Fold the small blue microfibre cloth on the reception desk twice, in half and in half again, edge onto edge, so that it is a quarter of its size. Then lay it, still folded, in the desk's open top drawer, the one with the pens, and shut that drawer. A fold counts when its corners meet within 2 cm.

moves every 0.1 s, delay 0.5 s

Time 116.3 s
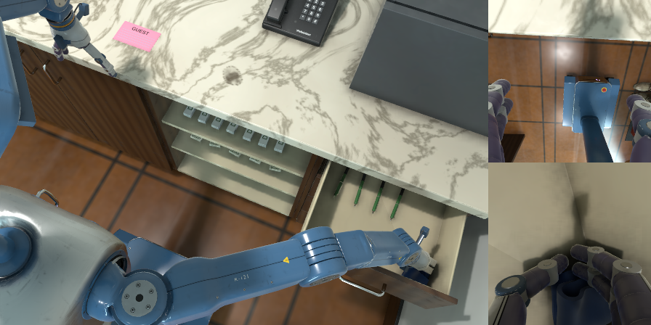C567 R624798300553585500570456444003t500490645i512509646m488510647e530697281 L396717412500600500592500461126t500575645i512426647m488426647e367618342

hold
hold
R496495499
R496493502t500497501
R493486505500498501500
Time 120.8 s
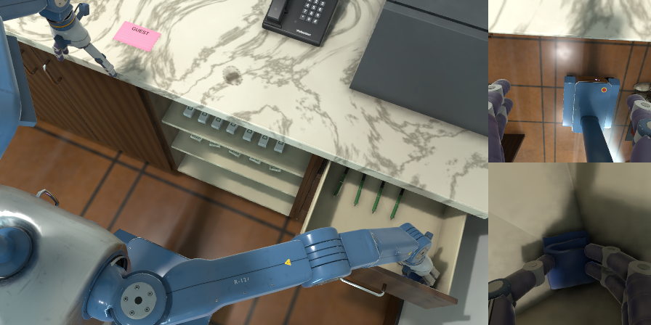C567 R619793292538591484571460443034t500474645i512525647m488525647e531693280 L397717413500600500592500461126t500575645i512426647m488426647e367618342

R460493515500495502500
R461493515500495502500
R468494511499496501500
R475495506499498501500
R485496501500499501500
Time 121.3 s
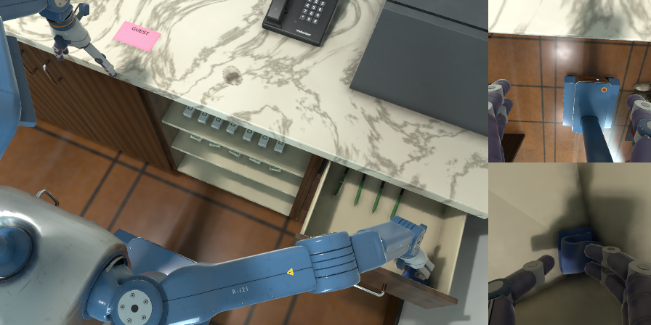C567 R611787297539591485573460445034t500474645i512525647m488525647e532681276 L396717412500600500592500461126t500575645i512426647m488426647e367618342

R492497497
hold
hold
R505496490499501500500t500497500i500503500m500503499
R513496486499503499500
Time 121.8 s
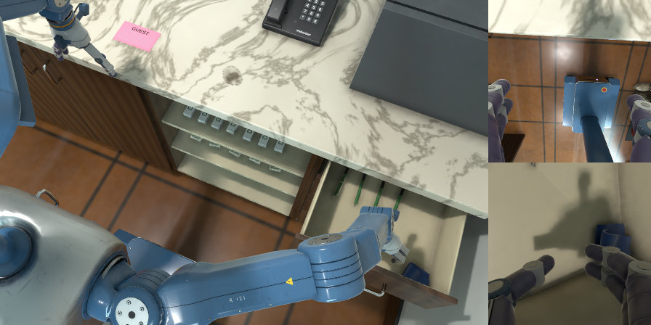C567 R597786305538592487577461450034t500474645i512525647m488525647e532672272 L396717413500600500592500461126t500575645i512426647m488426647e367618342

R520497483500504499500
R525497481500504498500m500501500
R528496480500505498500
R526497481499505498500
R521500483499504498500
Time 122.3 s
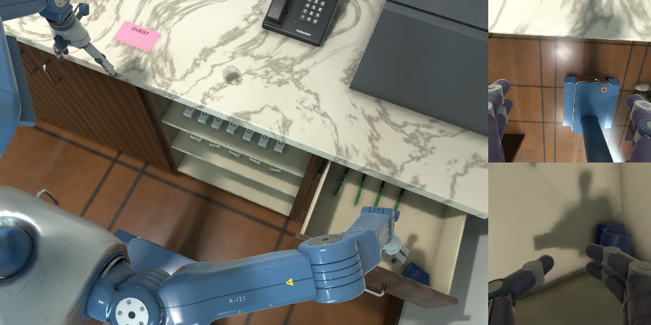C567 R598786304537592487577461450036t500473645i512526647m488526646e532672272 L396717413500600500592500461126t500575645i512426647m488426647e367618342

R514504486
R508506489
R502508492500501499500
R498508493
R497506493
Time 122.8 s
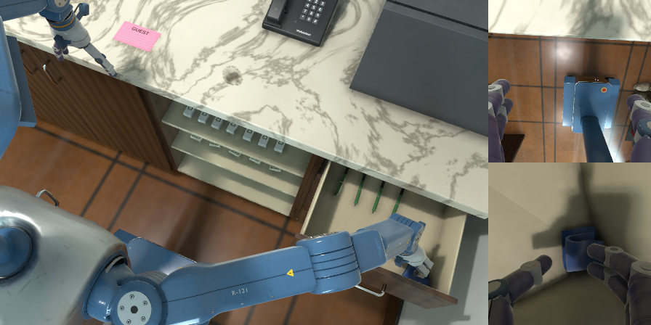C567 R613786297538591484572460444040t500471645i512528647m488528646e532680276 L396717412500600500592500461126t500575645i512426647m488426647e366618342

R497502495
hold
hold
R495495495
hold
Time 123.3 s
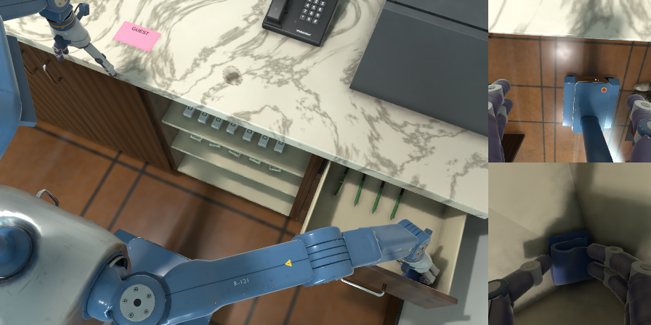C567 R617792294538591483571459443040t500471645i512528647m488528646e531690280 L396717412500600500592500461126t500575645i512426647m488426647e367618342

Rt500504500i500495500m500496500
R496495495
R497495495t500504500i500495500m500496500
R497496494t500504500i500495500m500496500
Rt500504500i500495500m500496500
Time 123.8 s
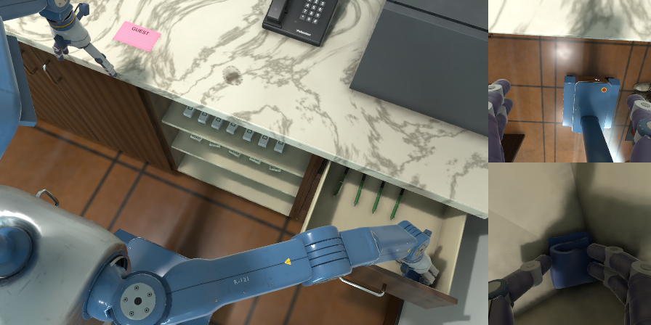C567 R618793294538591483571459443040t500471645i512528647m488528646e531692280 L396717413500600500592500461126t500575645i512426647m488426647e367618342

R496497494t500504500i500495500m500496500
R497497494t500504500i500495500m500496500
R497497494t500504500i500495500m500496500
R497496495t500504500i500495500m500496500
R496497494t500504500i500495500m500496500
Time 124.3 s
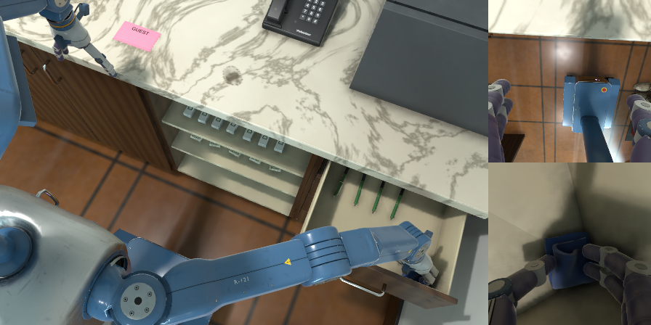C567 R618793293539591483571459443028t500477645i512521647m488523646e531692280 L396717413500600500592500461126t500575645i512426647m488426647e367618342

R496497494t500504500i500495500m500496500
R496497494t500504500i500495500m500496500
R497496495t500504500i500495500m500496500
R496496495t500504500i500495500m500496500
Rt500504500i500494499m500496500
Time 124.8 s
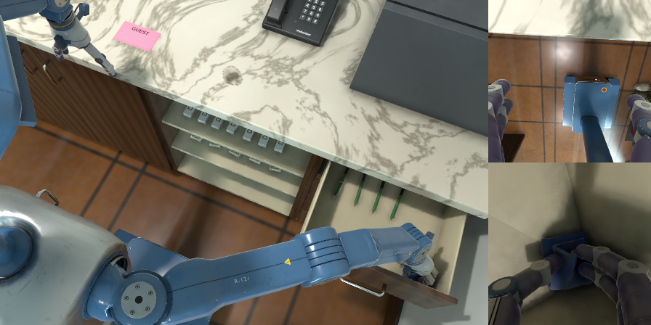C567 R619794292539591483571459443017t500482645i512515647m488518646e531694280 L397717413500600500592500461126t500575645i512426647m488426647e367618342

Rt500505500i500494499m500496500
Rt500505500i500494499m500496500
R494490497t500506499i500494499m500495500
R493485498t500501499i500493499m500495500
R492481500i500497499m500494500
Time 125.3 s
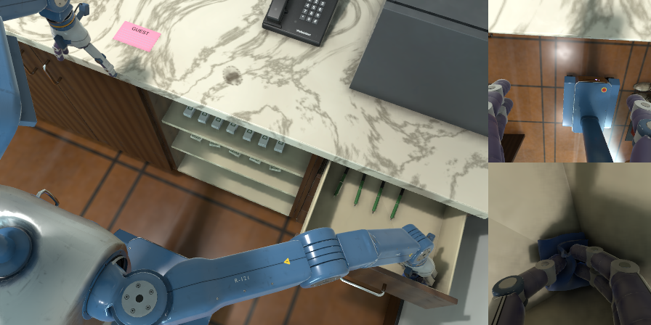C567 R620794292538591483571459443005t500488645i512508647m488511646e531696280 L397717413500600500592500461126t500575645i512426647m488426647e367618342

R492480500m500493499
R491478501500500500500m500493499
R490476502t500507498i500494498m500496498
R489471505501498501500t500510496i500491497m500495497
R487467508502497501500t500513495i500490496m500493496
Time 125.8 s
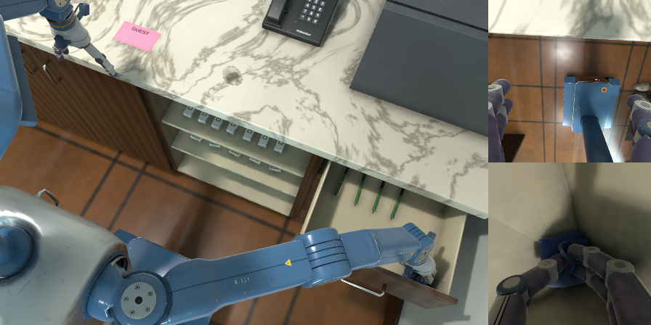C567 R620792292539591483571459443002t500488647i512506648m488508648e531693280 L397717413500600500592500461126t500575645i512426647m488426647e367618342

R486465509502496502500
R485464510502496502500
R485465509502496503500
R486466509503496503500
R488471506502497502500
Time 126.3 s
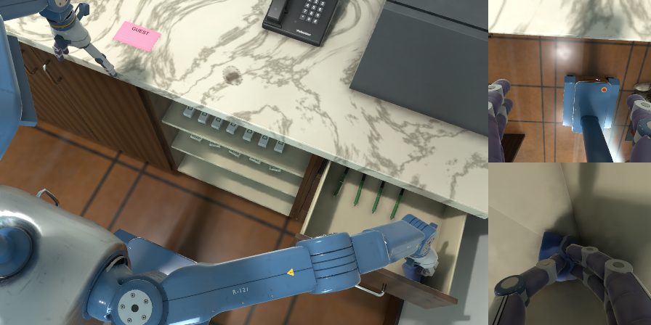C567 R617781296538591486573461444001t500487647i512504648m488506647e532681276 L397717413500600500592500461126t500575645i512426647m488426647e367618342

R489478503501498501500
R492487499
R494494496500500501500
R496497494
hold
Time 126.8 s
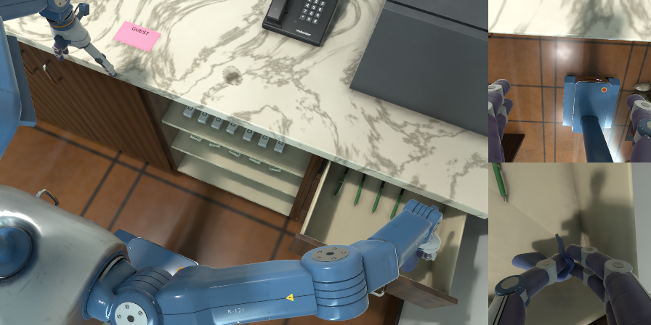C567 R612765304536593493579466448000t500488647i512504648m488505647e532669266 L396717413500600500592500461126t500575645i512426647m488426647e367618342

hold
hold
hold
hold
hold
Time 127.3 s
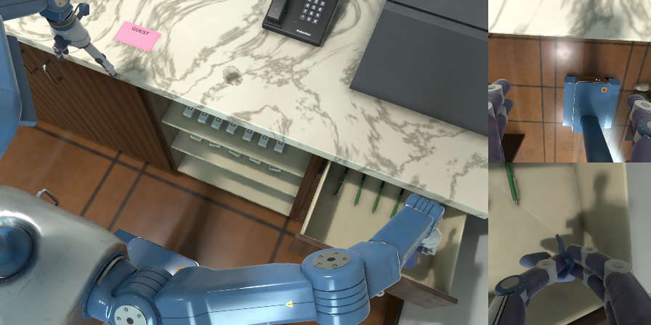C567 R610762306535594494580468449000t500488647i512504648m488505647e531666263 L397717413500600500592500461126t500575645i512426647m488426647e367618342

hold
hold
hold
hold
hold
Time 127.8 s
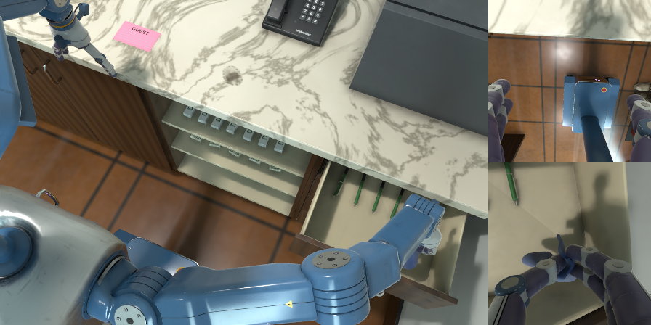C567 R610762306535594494580467449000t500488647i512504648m488505647e531666264 L396717413500600500592500461126t500575645i512426647m488426647e367618342

hold
hold
hold
hold
hold
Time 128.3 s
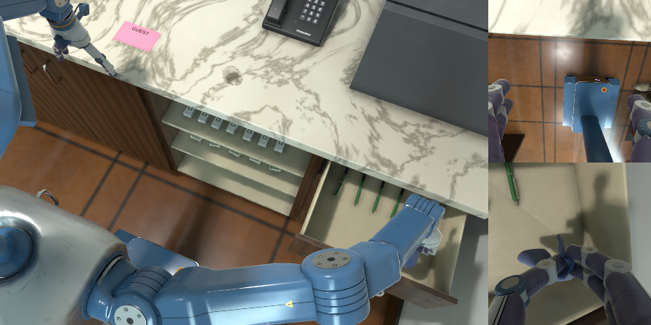C567 R610762306535594494580467449000t500488647i512504648m488505647e531666264 L396717413500600500592500461126t500575645i512426647m488426647e367618342

hold
hold
hold
hold
hold
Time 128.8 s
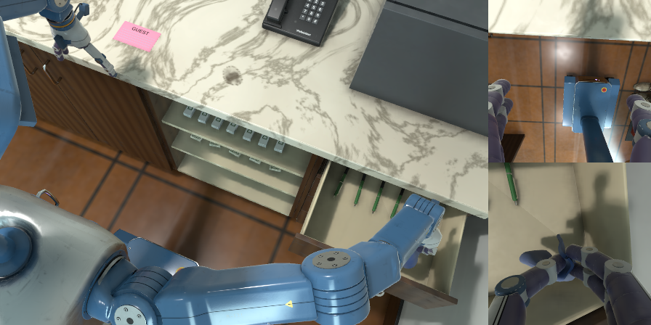C567 R610762306535594494580467449000t500488647i512504648m488505647e531666264 L396717412500600500592500461126t500575645i512426647m488426647e367618342

hold
hold
hold
hold
hold
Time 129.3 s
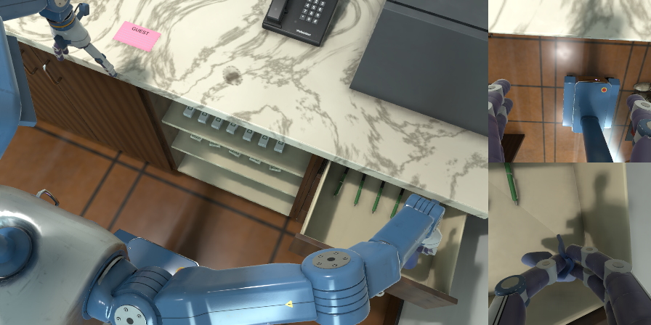C567 R610762306535594494580467449000t500488647i512504648m488505647e531666264 L396717412500600500592500461126t500575645i512426647m488426647e367618342

R495494494 L499496498
R495488494e499494522 L499490498e508504518
R496479494e499485523 L499481498e508495518
R496472494e499479523 L499474498e508490518
R495469493e498479520 L499471498e507490517
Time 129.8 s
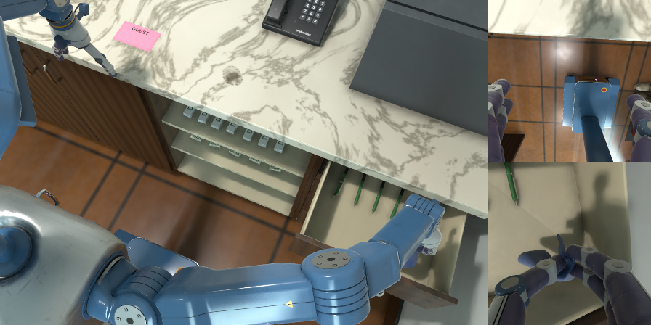C567 R610762306535594494580467449000t500488647i512504648m488505647e531666264 L396717412500600500592500461126t500575645i512426647m488426647e367618342

R495471493e499480521 L499473498e507491517
R495475493e499481523 L499477498e508492519
R496476494e499481525 L499479498e508492520
R496479494e499482526 L500481499e509493521
R495485494e499487528 L499487499e510497521
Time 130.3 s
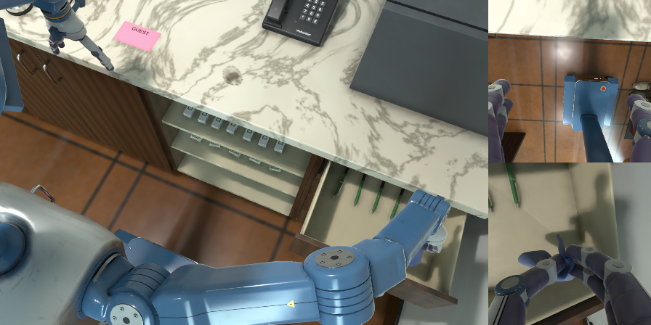C567 R611754306535594494580467449000t500488647i512504648m488505647e531660263 L396709412500600500592500461126t500575645i512426647m488426647e366612342

hold
L499499498
hold
hold
hold
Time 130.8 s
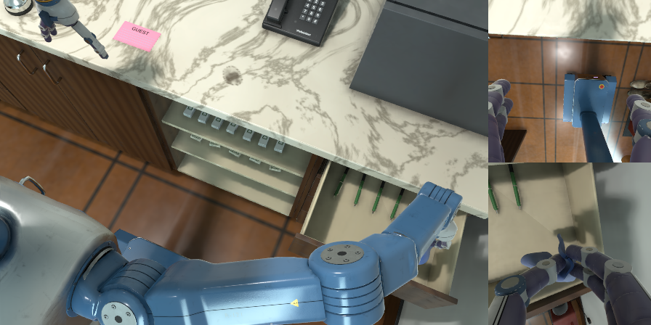C567 R610743306535594494580467449000t500488647i512504648m488505647e531649262 L397698413500600500592500461126t500575645i512426647m488426647e366601342

hold
hold
R496496493
hold
hold
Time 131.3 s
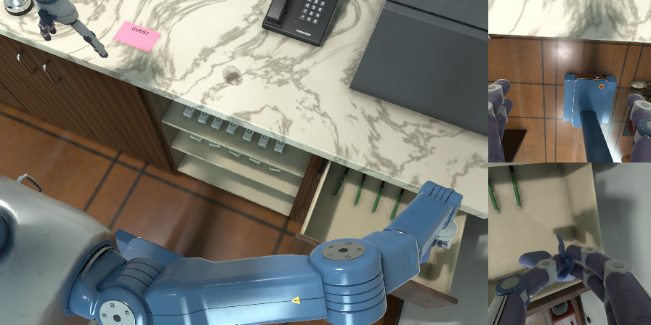C567 R610742306535594494580467449000t500488647i512504648m488505647e531647263 L397697413500600500592500461126t500575645i512426647m488426647e366598342

hold
L499499498
hold
hold
R488493497499497500500
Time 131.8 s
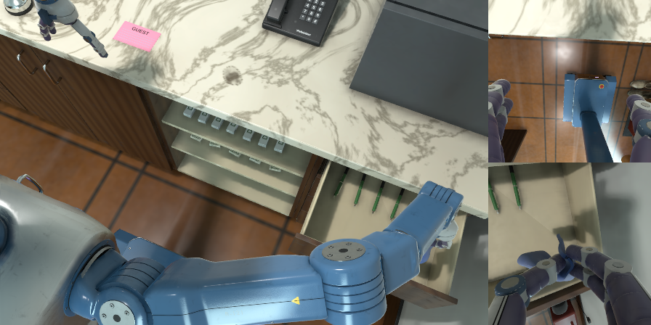C567 R610742306535594494580468449000t500488647i512504648m488505647e531647263 L396697413500600500592500461126t500575645i512426647m488426647e366598342

R480489502499493500500
R470484506499489500500
R462480508498485501500
R458478510497483501500
R457478511497482502500
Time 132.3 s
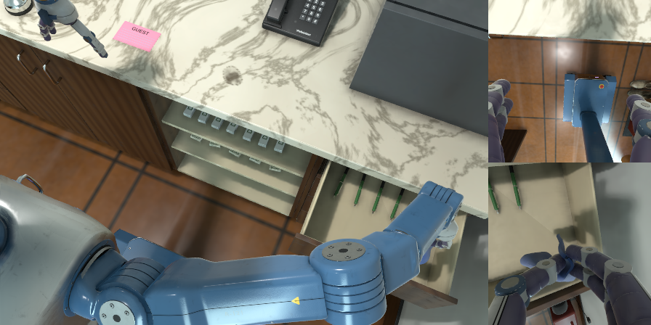C567 R610742306535594494580467450000t500488647i512504648m488505647e531647263 L396697413500600500592500461126t500575645i512426647m488426647e366598342

R457479510497482502500
R456480511497481502500
R454481512497481502500
R454483512497481502500
R458487510497481502500
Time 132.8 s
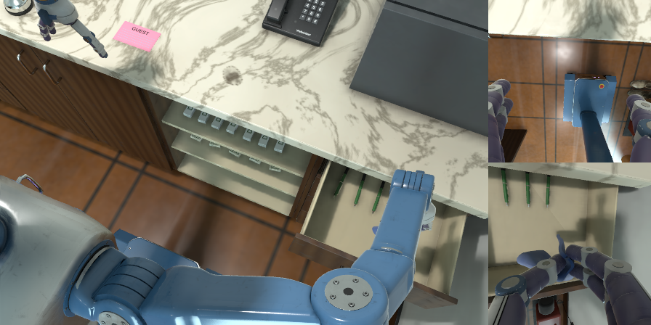C567 R595734314536593500590466472000t500488646i512504648m488505647e530644251 L396697412500600500592500461126t500575645i512426647m488426647e366598342

R464491508497481502500
R468495507497481503500
R469496507497481502500
R469497508498481502500
R468497509498481502500
